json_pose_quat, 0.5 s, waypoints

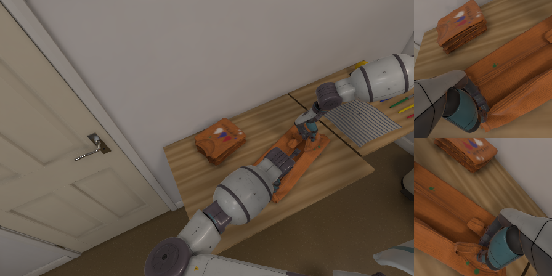R 681 -69 877, -38 -20 -90, 80 41 -43, 0, tips 21 48 153, 30 66 155, 5 63 153. L 513 204 851, -38 -21 -90, -79 -43 43, 0, tips 21 -55 150, 30 -69 153, 6 -67 152. Base. Camera 168 459 1734, 64 -6 -77, -28 -95 -16
{"right": {"position": [0.681, -0.069, 0.877], "rotation": [0.114, -0.509, -0.832, 0.190], "gripper": 0.000, "thumb": [0.021, 0.048, 0.153], "index": [0.030, 0.066, 0.155], "middle": [0.005, 0.063, 0.153]}, "left": {"position": [0.513, 0.204, 0.851], "rotation": [0.191, 0.837, -0.500, -0.114], "gripper": 0.000, "thumb": [0.021, -0.055, 0.150], "index": [0.030, -0.069, 0.153], "middle": [0.006, -0.067, 0.152]}, "base": [0.000, 0.000, 0.000]}

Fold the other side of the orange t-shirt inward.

{"right": {"position": [0.705, -0.060, 0.849], "rotation": [0.131, -0.505, -0.825, 0.216], "thumb": [0.026, 0.085, 0.136], "index": [0.029, 0.041, 0.143], "middle": [0.006, 0.053, 0.148]}, "left": {"position": [0.523, 0.210, 0.839], "rotation": [0.220, 0.830, -0.496, -0.130], "thumb": [0.026, -0.080, 0.138], "index": [0.029, -0.049, 0.144], "middle": [0.007, -0.060, 0.149]}}
